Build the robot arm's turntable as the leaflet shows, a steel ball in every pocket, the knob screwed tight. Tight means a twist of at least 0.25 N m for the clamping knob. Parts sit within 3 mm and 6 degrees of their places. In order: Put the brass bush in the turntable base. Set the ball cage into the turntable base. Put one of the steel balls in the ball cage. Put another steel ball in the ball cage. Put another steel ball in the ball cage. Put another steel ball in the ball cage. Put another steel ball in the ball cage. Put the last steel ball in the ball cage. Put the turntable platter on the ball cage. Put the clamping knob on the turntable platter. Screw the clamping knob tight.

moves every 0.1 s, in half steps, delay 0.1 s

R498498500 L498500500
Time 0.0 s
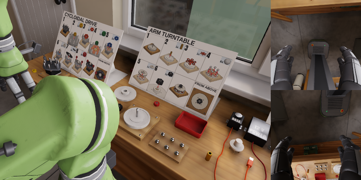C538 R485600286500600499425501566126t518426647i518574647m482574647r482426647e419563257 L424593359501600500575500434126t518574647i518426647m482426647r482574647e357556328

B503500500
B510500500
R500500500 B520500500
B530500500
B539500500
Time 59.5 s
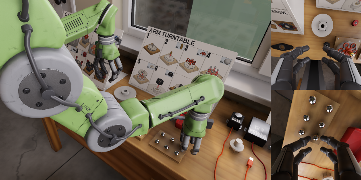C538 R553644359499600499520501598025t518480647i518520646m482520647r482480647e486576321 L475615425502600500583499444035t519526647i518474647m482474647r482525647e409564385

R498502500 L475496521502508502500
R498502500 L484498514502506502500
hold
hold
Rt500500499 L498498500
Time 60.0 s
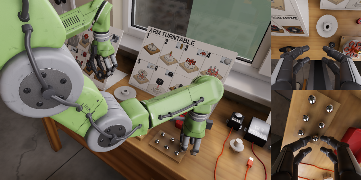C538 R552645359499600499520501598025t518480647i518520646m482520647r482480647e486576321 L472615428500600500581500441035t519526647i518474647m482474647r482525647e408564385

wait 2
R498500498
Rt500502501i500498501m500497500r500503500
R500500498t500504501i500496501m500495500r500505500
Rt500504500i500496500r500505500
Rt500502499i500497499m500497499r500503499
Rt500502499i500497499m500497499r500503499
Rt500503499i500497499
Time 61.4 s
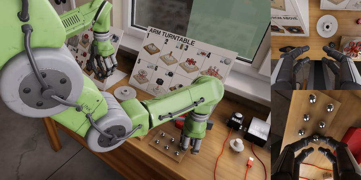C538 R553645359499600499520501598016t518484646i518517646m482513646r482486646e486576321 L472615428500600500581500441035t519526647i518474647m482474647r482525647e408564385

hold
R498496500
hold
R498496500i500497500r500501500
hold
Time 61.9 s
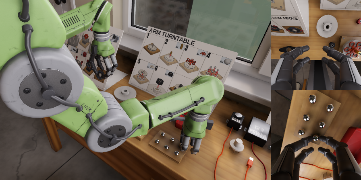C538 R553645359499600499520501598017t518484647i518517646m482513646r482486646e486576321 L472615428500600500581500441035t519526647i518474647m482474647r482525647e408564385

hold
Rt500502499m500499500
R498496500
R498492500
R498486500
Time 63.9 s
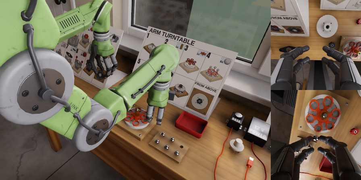C538 R522634382500600499528501596016t518484646i518516647m482512646r482487646e475577321 L472615428500600500581500441035t519526647i518474647m482474647r482525647e408564385

R480524514
R491524505
R498516500
hold
hold
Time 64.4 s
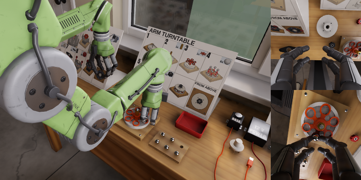C538 R520639384500600499529501596016t518484646i518516647m482512646r482487646e475577321 L472615428500600500581500441035t519526647i518474647m482474647r482525647e408564385

hold
Rt500501500
Ri500499500
Rt500499500i500501500m500501500r500499500
Rt500499500i500502500m500502500r500498500
Rt500498500i500502500m500503500r500497500
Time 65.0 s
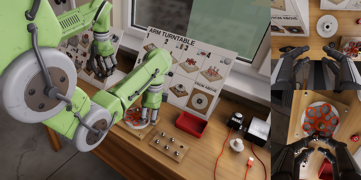C538 R520639384500600499529501596017t518484647i518517647m482512646r482487646e475577321 L472615428500600500581500441035t519526647i518474647m482474647r482525647e408564385

Rt500496500i500504500m500507500r500494500
R498500500
Rm500506501r500495501
Rt500499500
hold
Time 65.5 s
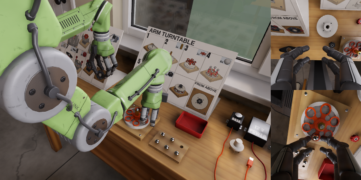C538 R520639384500600499529501596025t518480647i518521647m482520647r482480646e475577321 L472615428500600500581500441035t519526647i518474647m482474647r482525647e408564385

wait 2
R498492498
R500486498
R504478497500494500500
R511474493500484500500
R524480485500474500500
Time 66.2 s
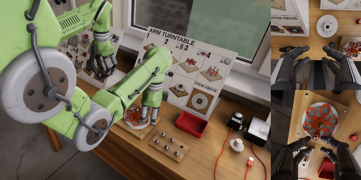C538 R520636384500600499526501597026t518479647i518521647m482521647r482479647e475577321 L472615428500600500581500441035t519526647i518474647m482474647r482525647e408564385

R537492474500468500500
R546500467498466500500
R548504466498464500500
R549506464500464500500
R551504464500464498500
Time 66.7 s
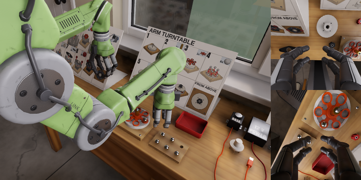C538 R531635377499600499496501600026t518479647i518521647m482521647r482479647e478576321 L472615428500600500581500441035t519526647i518474647m482474647r482525647e408564385

R549502464500464498500
R546504465500464498500
R538516472498464500500
R526528481498466500500
R513534492500472498500
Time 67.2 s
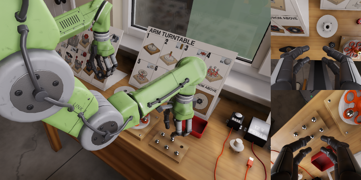C538 R543638368500600499464501593026t518479647i518521647m482521647r482479647e483575322 L472615428500600500581500441035t519526647i518474647m482474647r482525647e408564385

R500536496500480498500
R498526500500490498500
R496516500500496500500
R498506500
hold
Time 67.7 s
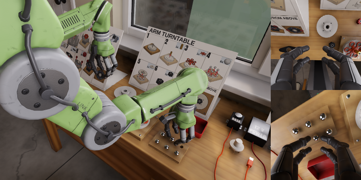C538 R544645368500600499452501588026t518479647i518521647m482521647r482479647e483576322 L472615428500600500581500441035t519526647i518474647m482474647r482525647e408564385

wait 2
R498500500
R498502500t500503500i500496500m500497500r500503500
Rt500505500i500494500m500495500r500505500
R498502498t500505500m500495500r500505500
Rt500502499i500496499m500497499r500503499
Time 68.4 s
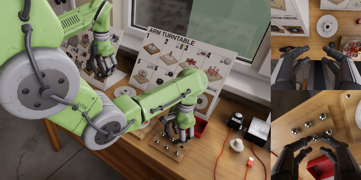C538 R544645368500600499453501588018t518483647i518517647m482517647r482483647e483576322 L472615428500600500581500441035t519526647i518474647m482474647r482525647e408564385

Rt500501499m500498499r500502499
Rt500502499i500497499m500497499r500503499
hold
hold
R498496498
R498488498
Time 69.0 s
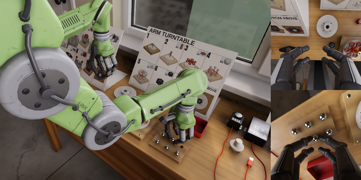C538 R544645368500600499453501588016t518484646i518516646m482514646r482487646e483576322 L472615428500600500581500441035t519526647i518474647m482474647r482525647e408564385

R498476500
R498464500
R494456503
R491452511
R477464525
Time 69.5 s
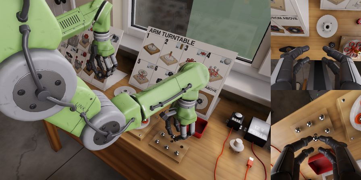C538 R544637368500600499453501588016t518484646i518516646m482513646r482487646e482575322 L472615428500600500581500441035t519526647i518474647m482474647r482525647e408564385

R465480542
R458492551
R455496555
R453498555
R451498557
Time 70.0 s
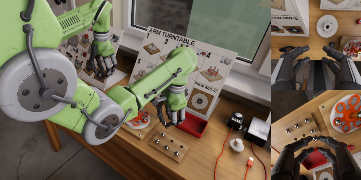C538 R534634380500600499453501588016t518484646i518516646m482513646r482487646e481574325 L472615428500600500581500441035t519526647i518474647m482474647r482525647e408564385

R453498555
R458498551
R460500548
R465504542
R475514527
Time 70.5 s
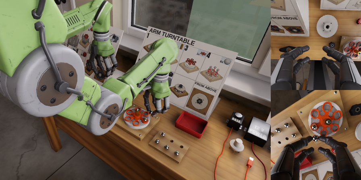C538 R523634394500600499453501588016t518484646i518516646m482513646r482487646e480574331 L472615428500600500581500441035t519526647i518474647m482474647r482525647e408564385

R486524512
R494522503
R498514500
R500506500
hold
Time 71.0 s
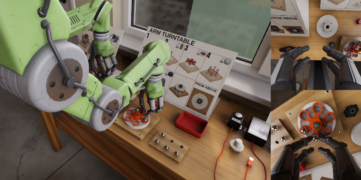C538 R521639397500600499453501588016t518484646i518516646m482513646r482487646e480574332 L472615428500600500581500441035t519526647i518474647m482474647r482525647e408564385

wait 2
Rt500501500i500499500
Rt500499500i500499500
Ri500501500m500501500r500499500
Rt500498500i500502500m500502500r500498500
Rt500496500i500504500m500506500r500494500
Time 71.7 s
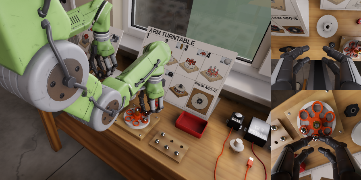C538 R521639397500600499453501588017t518483646i518516646m482514646r482487646e480574332 L472615428500600500581500441035t519526647i518474647m482474647r482525647e408564385

Rt500497500i500504500m500506501r500494501
Rt500498500m500505501r500495501
Ri500502500m500503501r500497501
hold
hold
R498494498m500501500r500499500
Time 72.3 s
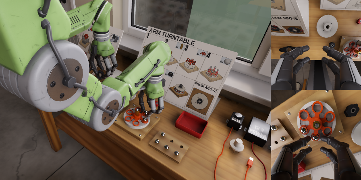C538 R521639397500600499453501588025t518480646i518521647m482520647r482480647e480574332 L472615428500600500581500441035t519526647i518474647m482474647r482525647e408564385

R498488498
R500478496500492500500
R505474491500482500500
R513482479500472500500
R518492468500464500500
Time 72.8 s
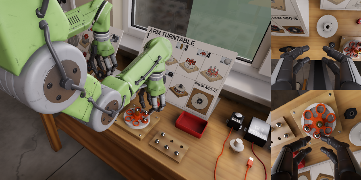C538 R522634395500600499443501582026t518479646i518521647m482521647r482479647e480574330 L472615428500600500581500441035t519526647i518474647m482474647r482525647e408564385

R523500460500460500500
R526502455500460500500
R528504453498462500500
R528506451498460498500
R526506453500460498500
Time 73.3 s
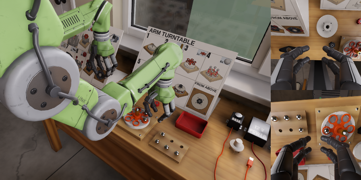C538 R529635384500600499417501556026t518479646i518521647m482521647r482479647e479574325 L472615428500600500581500441035t519526647i518474647m482474647r482525647e408564385

R524506454500460500500
R516518464498460500500
R511532477498462500500
R501538488500468500500
R498532496500478498500
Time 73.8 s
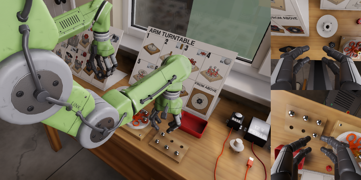C538 R533641376500600499403500525026t518479646i518521647m482521647r482479647e479575322 L472615428500600500581500441035t519526647i518474647m482474647r482525647e408564385

R498524500500488498500
R498516500
hold
R498500498
hold
hold
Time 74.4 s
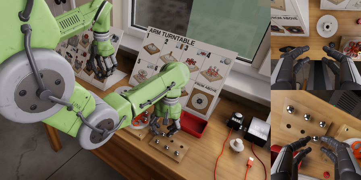C538 R533645376501600499402501520025t518479646i518521646m482521647r482479647e479576322 L472615428500600500581500441035t519526647i518474647m482474647r482525647e408564385

R498502498
Rt500502500i500498500m500497500r500503500
Rt500505500i500496500m500495500r500505500
Rm500495500r500505500
Rt500504500i500496500m500496500r500504500
Rt500501500i500499500
Rm500498499r500502499
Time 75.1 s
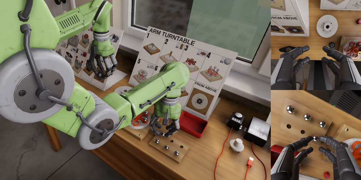C538 R533645376501600499402501520018t518484647i518517646m482515647r482485647e479576322 L472615428500600500581500441035t519526647i518474647m482474647r482525647e408564385

Rt500502499i500498499m500497499r500503499
Rr500502499
Ri500498500
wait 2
R498496500
R498488500
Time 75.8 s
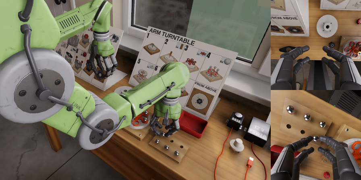C538 R533645376501600499402501520017t518484646i518517646m482513646r482487646e479576322 L472615428500600500581500441035t519526647i518474647m482474647r482525647e408564385

R498474500
R498462500t500501500
R496454502
R493450509500498500500i500498499
R483462528
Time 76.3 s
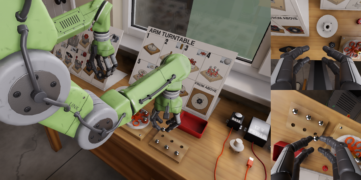C538 R533636377501600499402501520017t518484646i518517646m482513646r482487646e478575322 L472615428500600500581500441035t519526647i518474647m482474647r482525647e408564385

R472478549500496500500
R466492562500494500500t500502500
R464498566
R462498566500496502500
R460498564500496502500r500501500
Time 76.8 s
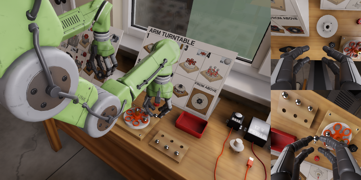C538 R524633392501600499401501516016t518485647i518517646m482513646r482487646e480573329 L472615428500600500581500441035t519526647i518474647m482474647r482525647e408564385

R455498557500494500500
R450498548i500497499
R447500536502496500500
R451504526m500499500
R464516514502498500500
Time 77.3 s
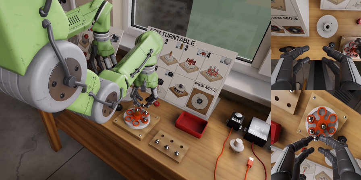C538 R512634404501600499401501512016t518485647i518517646m482513646r482488646e478572335 L472615428500600500581500441035t519526647i518474647m482474647r482525647e408564385

R481526506
R494526501
R498518500
R498508498
hold
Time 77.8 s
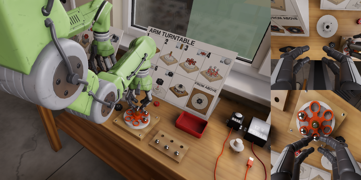C538 R510639405501600499401501512016t518485647i518517646m482512646r482488646e478573335 L472615428500600500581500441035t519526647i518474647m482474647r482525647e408564385

hold
Ri500498500
R500498498
hold
R502500498
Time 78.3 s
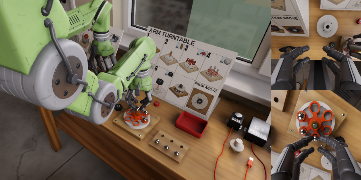C538 R510639405501600499401501512016t518485647i518517647m482512646r482488646e478573335 L472615428500600500581500441035t519526647i518474647m482474647r482525647e408564385

Rt500501500i500499500
Rt500499500i500501500m500501500r500499500
Rt500498500i500502500m500502500r500498500
Rt500497500i500502500m500503500r500497500
Rt500495500i500505500m500507501r500493501
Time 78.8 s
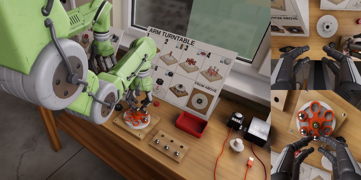C538 R510639405501600499401501512020t518483647i518518647m482513646r482486646e478573335 L472615428500600500581500441035t519526647i518474647m482474647r482525647e408564385

Ri500503500m500507501
Rr500495501
Rr500497500
Rm500502500r500498500
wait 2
R498492498
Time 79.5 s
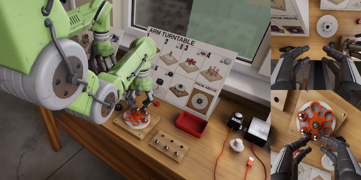C538 R510639405501600499401501512026t518479647i518521647m482521647r482479646e478573335 L472615428500600500581500441035t519526647i518474647m482474647r482525647e408564385

R498486498500498500500
R498474500500492500500
R496466498500486500500
R497454496500478500500
R497452488500470502500
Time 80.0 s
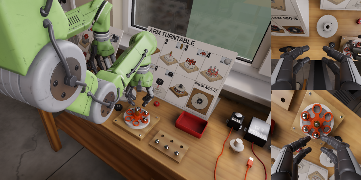C538 R510632405501600500400501502026t518479647i518521647m482521647r482479646e477572334 L472615428500600500581500441035t519526647i518474647m482474647r482525647e408564385

R506462468498466500500
R516480448498464500500
R522494434498466500500
R525502428500466500500
R525508426500466500500
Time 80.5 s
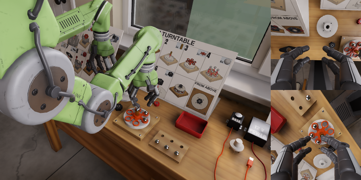C538 R514627392501600500404501471026t518479647i518521647m482521647r482479646e475572325 L472615428500600500581500441035t519526647i518474647m482474647r482525647e408564385

R525514426498466500500
R525520428498466500500
R525526430498466500500
R522528432500466500500
R520530438500466500500
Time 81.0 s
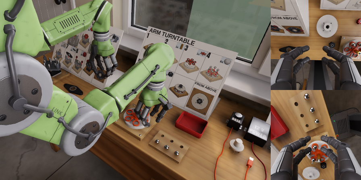C538 R521632373501600500418501443027t518479647i518521647m482521647r482479646e471574315 L472615428500600500581500441035t519526647i518474647m482474647r482525647e408564385

R514536453498466500500
R508542469498468498500
R502544484500474498500
R497538494500480498500
R498526498
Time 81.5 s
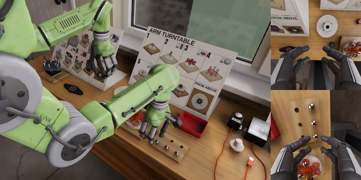C538 R523643366501600500435500424027t518479647i518521647m482521647r482479646e469575312 L472615428500600500581500441035t519526647i518474647m482474647r482525647e408564385

R498516498
R498506498500500500500
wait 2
R498502500
Rt500503500i500497500m500497500r500502500
Rt500505500i500499500m500495500r500505500
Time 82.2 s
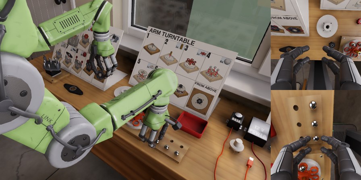C538 R523645366501600500436501423027t519479647i518522647m482521647r482479646e469575312 L472615428500600500581500441035t519526647i518474647m482474647r482525647e408564385

Rt500505500
Rt500502500m500499500r500502500
Rt500501499i500496499m500499499
Rr500500499
hold
R498502500
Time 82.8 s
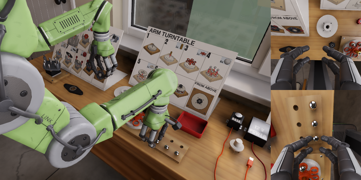C538 R523645366501600500436500423022t519483646i518521646m482516646r482483646e469575312 L472615428500600500581500441035t519526647i518474647m482474647r482525647e408564385

hold
hold
R498496500
R498488500
R498474500
R498462500
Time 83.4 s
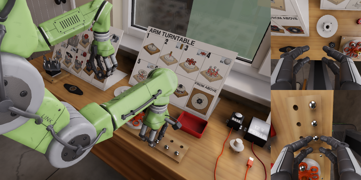C538 R523644366501600500436500423019t519483646i518518646m482516646r482483646e468575311 L472615428500600500581500441035t519526647i518474647m482474647r482525647e408564385

R493454505
R488450515t500502501i500497501m500499501r500502501
R478454530500498500500t500501500i500499500m500499500r500500501
R466462546i500499500r500501500
R459468554500498500500i500499500
